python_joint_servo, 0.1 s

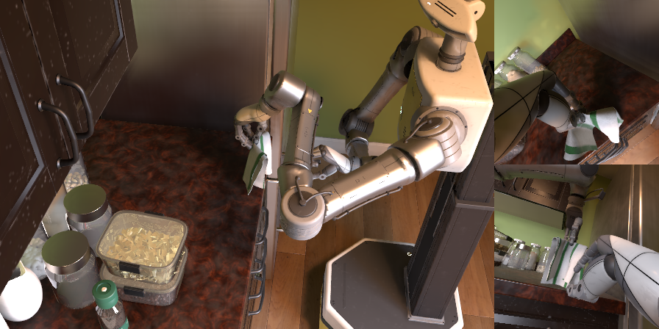R joints 24 10 -88 109 -77 -92 100, 412 104 962, 86 27 -43, 49 -22 85, 15, tips 15 29 134, 16 73 136, 7 47 80, -11 43 71. L joints 64 50 -49 134 57 -100 77, 564 115 1077, -7 1 -100, -99 14 8, 0, tips 17 -41 134, 26 -53 135, 6 -53 135, -11 -51 132. Torso joints 732. Camera 415 1296 2099, 10 -72 -69, -99 -14 1
right.servo_j([0.410, 0.167, -1.530, 1.908, -1.348, -1.602, 1.747])
right.gripper.move(0.015)
right.move_thumb(0.015, 0.029, 0.134)
right.move_index(0.016, 0.073, 0.136)
right.move_middle(0.007, 0.047, 0.080)
right.move_ring(-0.011, 0.043, 0.071)
left.servo_j([1.113, 0.878, -0.858, 2.333, 0.988, -1.753, 1.339])
left.gripper.move(0.000)
left.move_thumb(0.017, -0.041, 0.134)
left.move_index(0.026, -0.053, 0.135)
left.move_middle(0.006, -0.053, 0.135)
left.move_ring(-0.011, -0.051, 0.132)
torso.move(0.732)

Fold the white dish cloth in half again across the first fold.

right.servo_j([0.410, 0.167, -1.530, 1.909, -1.347, -1.603, 1.746])
right.move_middle(0.007, 0.046, 0.080)
left.servo_j([1.118, 0.882, -0.857, 2.334, 1.001, -1.752, 1.341])
left.move_thumb(0.023, -0.084, 0.109)
left.move_index(0.017, -0.027, 0.121)
left.move_middle(0.005, -0.038, 0.127)
left.move_ring(-0.011, -0.052, 0.131)
